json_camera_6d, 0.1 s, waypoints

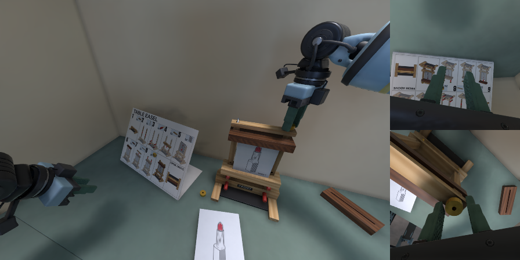R 286 -16 412, 0 86 51, 85 -27 46, 35. L -326 168 419, 16 42 90, -84 -42 34, 30. Base. Camera 545, 0 -86 -52
{"right": {"position": [0.286, -0.016, 0.412], "rotation": [-0.531, -0.437, 0.726, 0.847, -0.271, 0.456], "gripper": 0.035}, "left": {"position": [-0.326, 0.168, 0.419], "rotation": [-0.518, 0.807, -0.283, -0.840, -0.419, 0.345], "gripper": 0.030}, "base": [0.000, 0.000, 0.000]}

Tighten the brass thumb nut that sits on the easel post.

{"right": {"position": [0.285, -0.016, 0.412], "rotation": [-0.995, -0.052, 0.086, 0.101, -0.512, 0.853], "gripper": 0.035}, "left": {"position": [-0.326, 0.168, 0.419], "rotation": [-0.511, 0.811, -0.285, -0.843, -0.409, 0.350], "gripper": 0.030}, "base": [0.000, 0.000, 0.000]}
